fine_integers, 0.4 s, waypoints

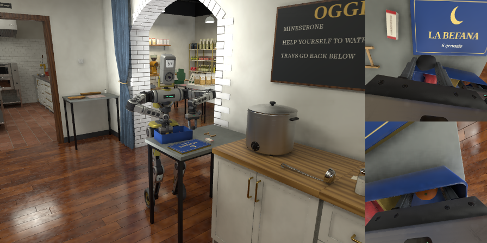R 377 -150 20, 0 0 -100, 2 -100 0, 62. L 461 62 130, 5 1 -100, 3 -100 -1, 47. Base. Camera 2332 -956 743, -87 43 -25, 44 90 0
37660,-15032,2047,31406,295,61,6227,46134,6194,13031,-31330,-411,-855,4730,0,0,0

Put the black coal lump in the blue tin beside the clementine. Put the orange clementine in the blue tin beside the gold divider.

37585,-15081,3971,31406,313,59,6230,46126,6193,13040,-31330,-410,-856,4255,5,12,2
